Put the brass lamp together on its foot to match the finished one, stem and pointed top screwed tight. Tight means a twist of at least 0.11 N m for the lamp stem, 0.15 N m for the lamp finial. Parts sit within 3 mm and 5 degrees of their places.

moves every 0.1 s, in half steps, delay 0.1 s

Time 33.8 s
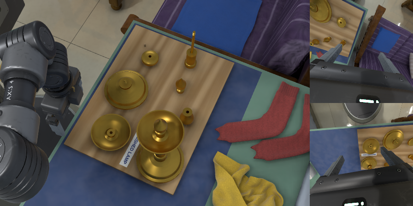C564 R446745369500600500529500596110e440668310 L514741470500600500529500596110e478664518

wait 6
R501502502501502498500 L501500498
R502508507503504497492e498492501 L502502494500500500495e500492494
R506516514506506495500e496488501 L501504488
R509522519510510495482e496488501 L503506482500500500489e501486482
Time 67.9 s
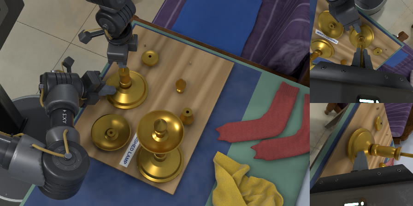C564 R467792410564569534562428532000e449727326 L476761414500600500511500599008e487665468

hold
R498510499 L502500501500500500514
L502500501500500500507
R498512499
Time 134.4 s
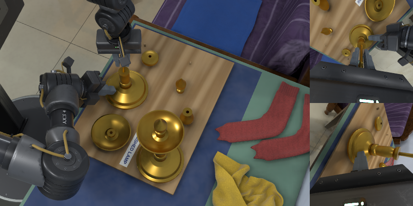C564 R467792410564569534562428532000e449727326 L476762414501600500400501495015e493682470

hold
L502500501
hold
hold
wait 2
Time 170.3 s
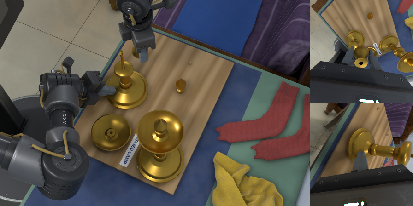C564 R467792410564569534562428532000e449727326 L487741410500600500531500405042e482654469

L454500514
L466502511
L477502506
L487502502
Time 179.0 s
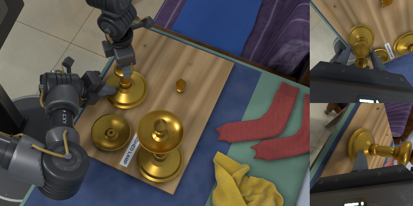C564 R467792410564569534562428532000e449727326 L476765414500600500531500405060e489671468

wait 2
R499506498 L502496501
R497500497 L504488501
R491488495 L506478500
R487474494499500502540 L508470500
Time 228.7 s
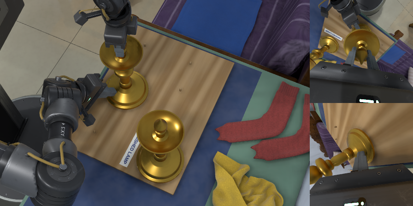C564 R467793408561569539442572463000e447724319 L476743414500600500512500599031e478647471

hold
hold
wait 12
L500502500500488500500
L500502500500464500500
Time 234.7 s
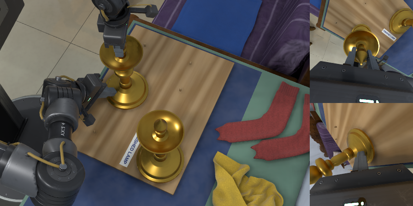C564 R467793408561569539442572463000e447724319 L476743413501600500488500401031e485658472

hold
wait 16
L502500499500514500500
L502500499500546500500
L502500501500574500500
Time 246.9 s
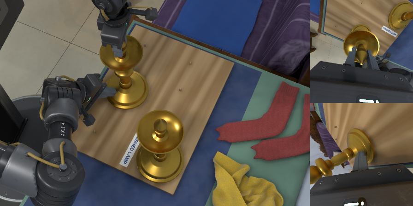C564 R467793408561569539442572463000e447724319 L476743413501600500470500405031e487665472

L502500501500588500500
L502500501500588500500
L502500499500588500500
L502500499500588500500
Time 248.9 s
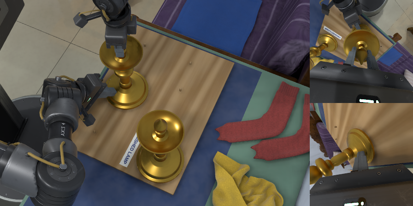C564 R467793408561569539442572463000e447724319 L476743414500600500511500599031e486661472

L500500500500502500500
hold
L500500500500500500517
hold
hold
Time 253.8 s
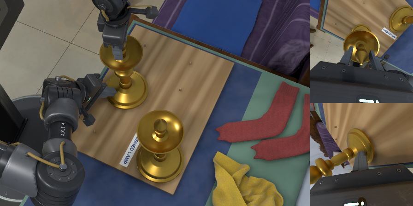C564 R467793408561569539442572463000e447724319 L476743413500600500488500401048e489668472

hold
L500500500500500500500
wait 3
L502502499500500500492
hold
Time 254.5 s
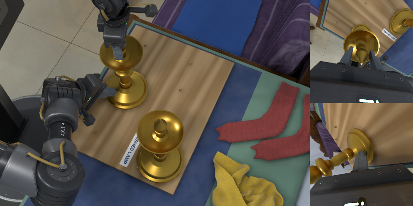C564 R467793408561569539442572463000e447724319 L476743413501600500489500401048e489667472

L502502501500500500492
hold
L502500501500500500492
hold
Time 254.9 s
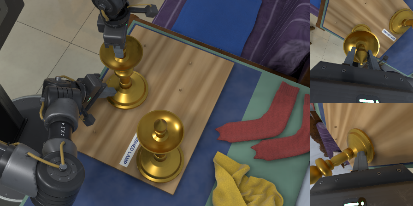C564 R467793408561569539442572463000e447724319 L476743414501600500489500401035e489668472

L502500501500500500492
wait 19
L500500500500516500500
L500500500500546500500
L502500501500574500500
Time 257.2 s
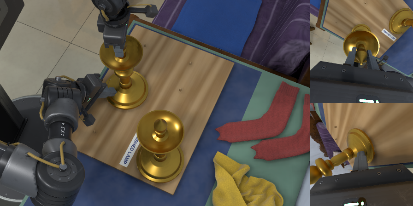C564 R467793408561569539442572463000e447724319 L476743413501600500482500402031e489667472

L502500501500586500500
L502500501500588500500
L502500501500588500500
L502500501500588500500
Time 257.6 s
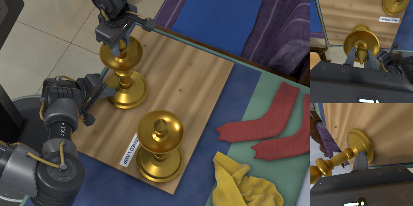C564 R467793408561569539442572463000e447724319 L476743413501600500437500422031e488667472

L502500501500588500500
L502500501500588500500
L502500501500588500500
L502500501500588500500
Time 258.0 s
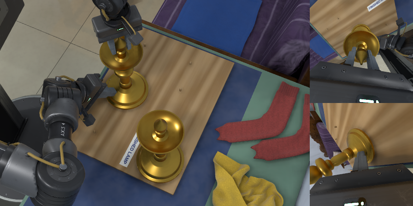C564 R467793408561569539442572463000e447724319 L476744414500600499402500478031e488667473

L502500501500588500500
L500500500500588500500
L500500500500588500500
L502500501500590500500
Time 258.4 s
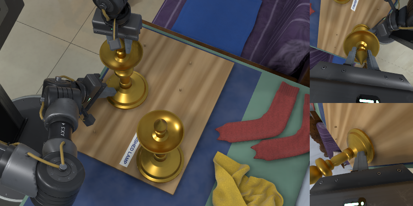C564 R467793408561569539442572463000e447724319 L476744414500600499407500537031e488666473

L502500501500588500500
L502500501500586500500
L502500501500588500500
L502500501500588500500
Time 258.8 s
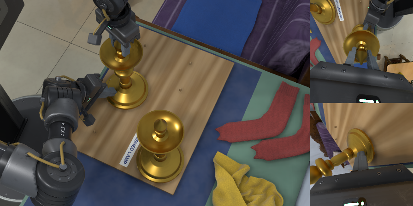C564 R467793408561569539442572463000e447724319 L476744414499600499438500578031e488665473

L502500501501588498500
L502500501501588498500
L502500501500574500500
L502500501500542500500
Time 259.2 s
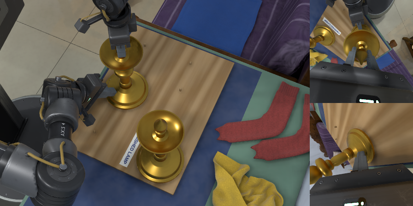C564 R467793408561569539442572463000e447724319 L476744414500600500500500600031e487664472

L500500500500514500500
hold
hold
L502500501500500500517
hold
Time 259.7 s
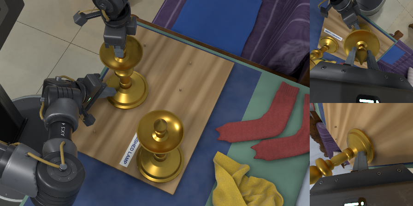C564 R467793408561569539442572463000e447724319 L476744414500600500511500599031e487664472

hold
hold
hold
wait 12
L500502500500488500500
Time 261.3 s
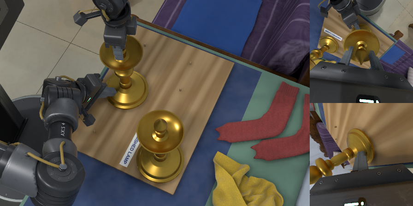C564 R467793408561569539442572463000e447724319 L476744414500600500511500599048e487664472

L500502500500464500500
L501500498500442500500
L502500499500434500500
L502500501500432500500
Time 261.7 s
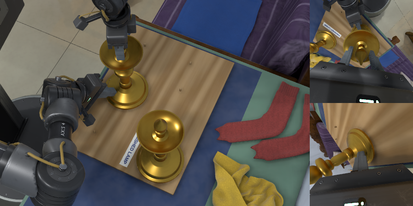C564 R467793408561569539442572462000e447724319 L476744414500600500491500600048e488665472

L502500501500432500500
L502500501500432500500
L502502501500432500500
L502502501500432500500
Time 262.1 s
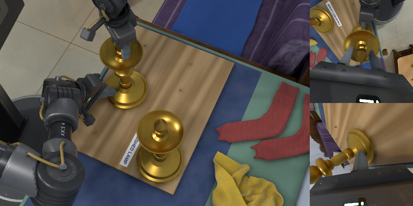C564 R467793408561569539442572462000e447724319 L476743414500600500442500582048e488666472

L502502501500432500500
L500500500500432500500
L500500500500432500500
L501500498500432500500
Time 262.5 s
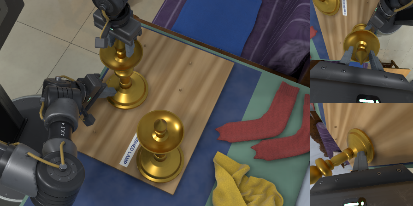C564 R467793408561569539442572462000e447724319 L476744414500600500412500547048e489667472

L502502499500432500500
L502502499498432499500
L502500501498430499500
L502500501500432500500
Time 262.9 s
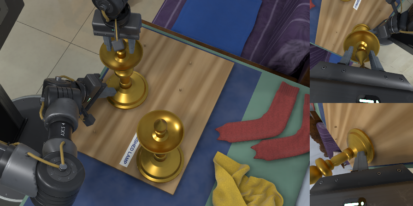C564 R467793408561569539442572463000e447724319 L476744413500600500400500508048e489668472

L502500501500432500500
L501502498500432500500
L500500500500432500500
L502500501499432502500
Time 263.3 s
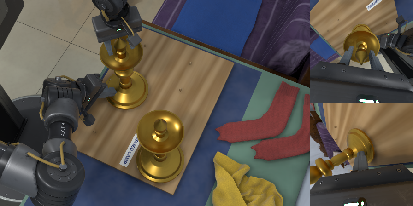C564 R467793408561569539442572463000e447724319 L476744413501600500407501463048e489668472

L502500501500432500500
L502502499500432500500
L501502498500432500500
L500500500500432500500
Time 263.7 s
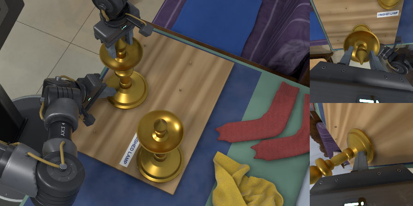C564 R467793408561569539442572462000e447724319 L476744413500600500438500421048e489668472

L500500500500432500500
L502500501500432500500
L502502501500442500500
L502500501500468500500
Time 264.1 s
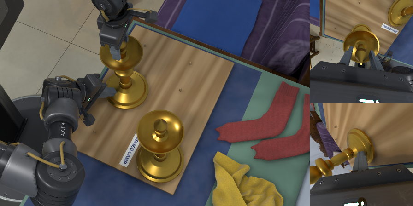C564 R467793408561569539442572462000e447724319 L476744413501600500474500403048e489668472

L502500501500490500500
hold
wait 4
L500502500500500500492
hold
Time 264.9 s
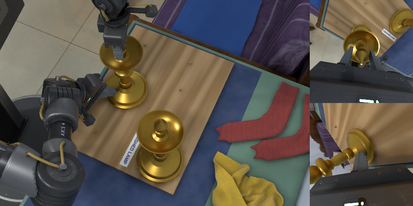C564 R467793408561569539442572462000e447724319 L476744413501600500488500401048e489668472

L502500501499500502492
L502500499499500502492
hold
L500502500500500500492
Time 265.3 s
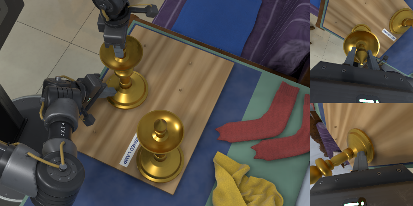C564 R467793408561569539442572462000e447724319 L476743413500600500489500401032e489668472

hold
L502500501500500500492
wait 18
L500500500500514500500
L500500500500546500500
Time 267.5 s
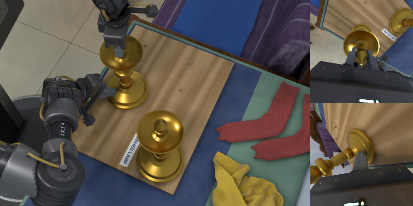C564 R467793408561569539442572463000e447724319 L476744413500600500489500401031e489668472

L502500501500574500500
L502500501500586500500
L502500501500588500500
L500500500500588500500
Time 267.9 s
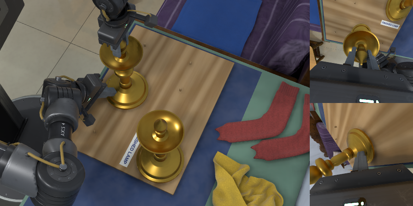C564 R467793408561569539442572463000e447724319 L476744413500600500450500413031e489667472

L502500501500588500500
L502500501500590500500
L502500501500588500500
L500500500500588500500
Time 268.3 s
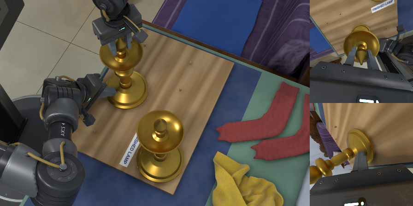C564 R467793408561569539442572463000e447724319 L476744413500600500407500464031e488667472

L500500500500588500500
L502500501500590500500
L502500501500588500500
L500500500500588500500
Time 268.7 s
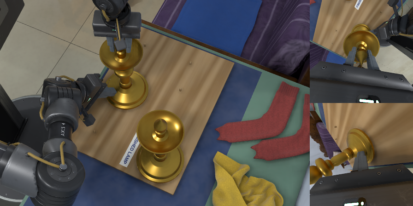C564 R467793408561569539442572463000e447724319 L476744414500600500401500515031e488666472

L500500500500588500500
L502500501500588500500
L502500501500588500500
L502500501500588500500
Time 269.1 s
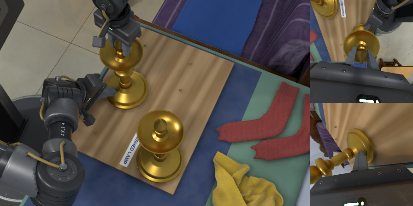C564 R467793408561569539442572463000e447724319 L476744414500600500432500574031e488665472

L500500500500588500500
L500500500500588500500
L502500501500588500500
L502500501500574500500
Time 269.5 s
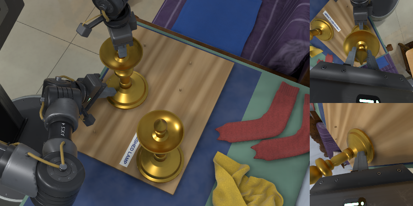C564 R467793408561569539442572463000e447724319 L476744414500600500478500598031e487665472

L502500501500542500500
hold
hold
hold
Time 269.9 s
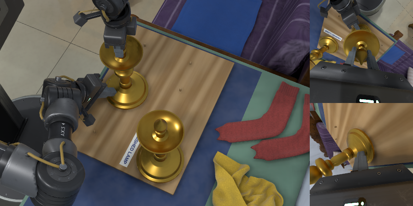C564 R467793408561569539442572463000e447724319 L476744414500600500511500599031e487664472

L502500501500500500517
hold
hold
hold
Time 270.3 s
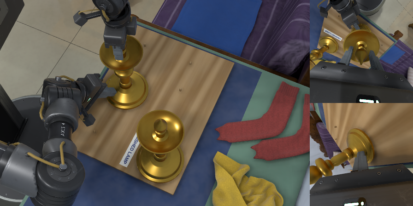C564 R467793408561569539442572462000e447724319 L476744414500600500511500599048e487664472

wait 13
L500502500500488500500
L501502498500464500500
L501500498500444500500
L502500499500434500500
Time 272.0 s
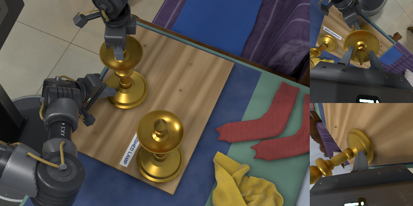C564 R467793408561569539442572462000e447724319 L476744414500600500502500600048e487665472

L502500501500430500500
L502502501500430500500
L502500501500432500500
L502500501500434500500
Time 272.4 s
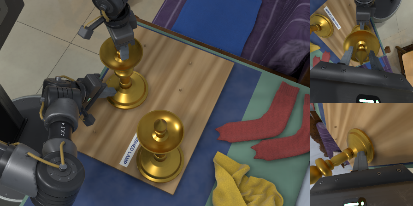C564 R467793408561569539442572462000e447724319 L476744414500600500452500588048e488666472

L502500501500432500500
L502502501500432500500
L502502501500432500500
L500500500500432500500
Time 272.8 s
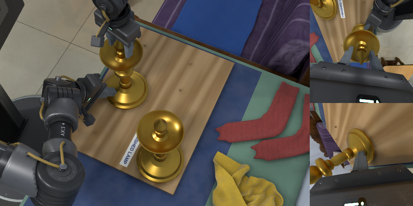C564 R467793408561569539442572462000e447724319 L476744414500600500418500557048e489667472

L500500500498432499500
L500500500498432499500
L502502501500432500500
L502502499499432502500
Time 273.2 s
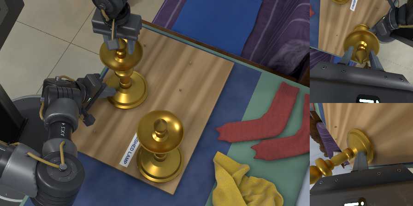C564 R467793408561569539442572462000e447724319 L476744414500600499401500514048e489668472

L502502499499432502500
L502500499500432500500
L502500501500432500500
L502500501500432500500
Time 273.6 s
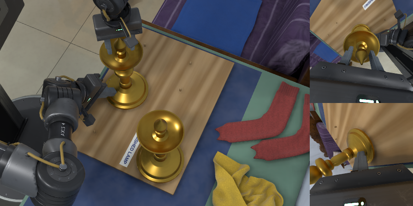C564 R467793408561569539442572462000e447724319 L476744414500600499405500468048e489668472

L502500501500432500500
L501500498500432500500
L501502498500432500500
L500502500500432500500
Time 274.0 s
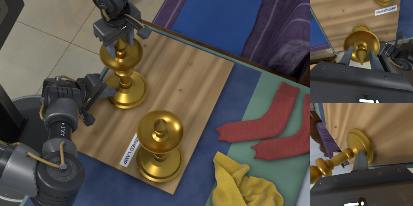C564 R467793408561569539442572462000e447724319 L476744413500600499430500429048e489668472

L502502501500432500500
L502500501500432500500
L502500499500432500500
L501500498500444500500
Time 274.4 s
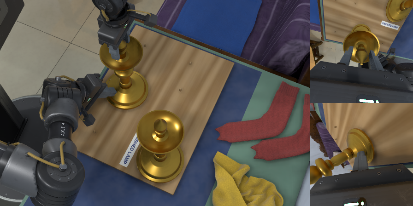C564 R467793408561569539442572462000e447724319 L476744413501600499464500407048e489668472

L502500501500468500500
L502500501
hold
hold
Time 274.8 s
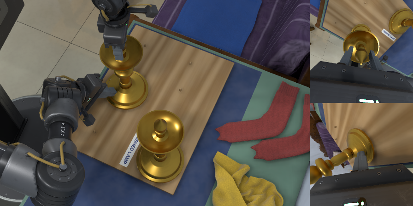C564 R467793408561569539442572462000e447724319 L476744413501600500488500401048e489668472

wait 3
L500502500500500500492
hold
hold
L502500501499500502492
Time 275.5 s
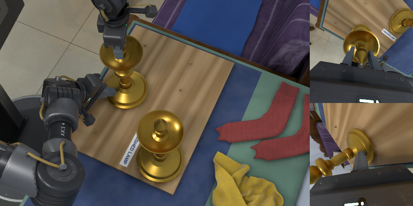C564 R467793408561569539442572462000e447724319 L476744413501600500488500401040e489668472

hold
L502500501500500500492
hold
L502500501500500500492
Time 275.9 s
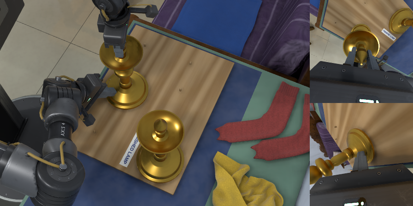C564 R467793408561569539442572463000e447724319 L476744413501600499488499401031e489668472

hold
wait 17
L502500501500514500500
L502500501500546500500
L502500501500574500500
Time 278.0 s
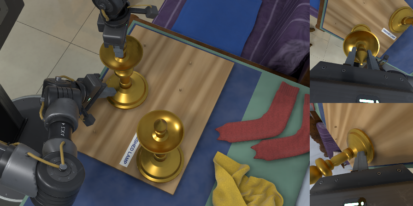C564 R467793408561569539442572463000e447724319 L476744413500600499476499403031e489668472

L502500501500586500500
L502500501500588500500
L502500501500588500500
L502500501500588500500
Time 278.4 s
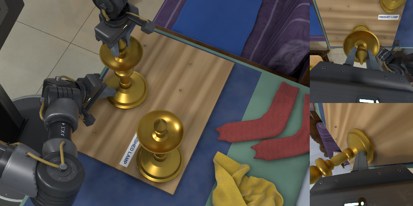C564 R467793408561569539442572463000e447724319 L476744413500600499431499427031e489668473

L502500501500588500500
L502500501500586500500
L502500501500588500500
L502500501501588498500
